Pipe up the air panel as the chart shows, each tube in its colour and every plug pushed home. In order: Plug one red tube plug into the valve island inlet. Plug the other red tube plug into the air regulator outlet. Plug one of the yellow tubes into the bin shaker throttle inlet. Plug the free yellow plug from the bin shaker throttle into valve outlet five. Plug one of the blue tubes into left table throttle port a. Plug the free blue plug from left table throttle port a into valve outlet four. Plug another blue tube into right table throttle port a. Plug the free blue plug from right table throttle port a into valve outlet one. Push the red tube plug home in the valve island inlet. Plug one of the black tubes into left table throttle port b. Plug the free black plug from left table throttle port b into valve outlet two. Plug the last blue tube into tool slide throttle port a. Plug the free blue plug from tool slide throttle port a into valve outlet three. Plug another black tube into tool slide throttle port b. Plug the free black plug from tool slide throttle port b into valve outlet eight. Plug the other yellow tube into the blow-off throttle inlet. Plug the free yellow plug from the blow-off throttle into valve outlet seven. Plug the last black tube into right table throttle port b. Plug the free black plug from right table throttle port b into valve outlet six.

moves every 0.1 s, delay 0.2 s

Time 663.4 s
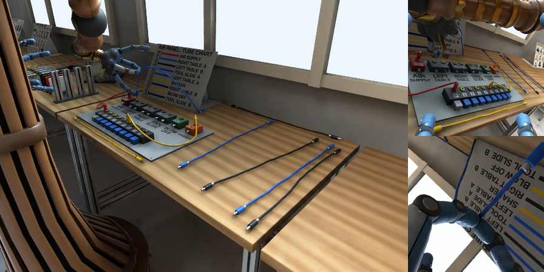C527 R428579585592538496504501600000t500491665i615500677m500508666r384500677e410517502 L337564544598498518504405468196t500610679i610500679m500391679r391500679e287495455

R502502500
R501502500
R501503500
hold
R500500500
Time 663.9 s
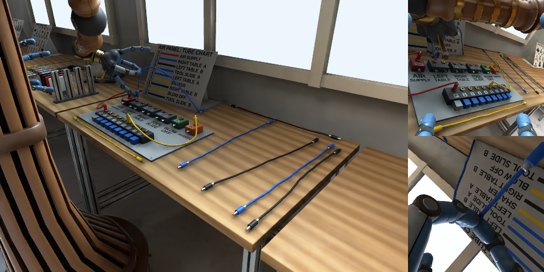C527 R428580586593538496504501600000t500491665i615500677m500508666r384500677e409517503 L337564544598498518504405468196t500610679i610500679m500391679r391500679e287495455

hold
hold
R501500499
hold
hold
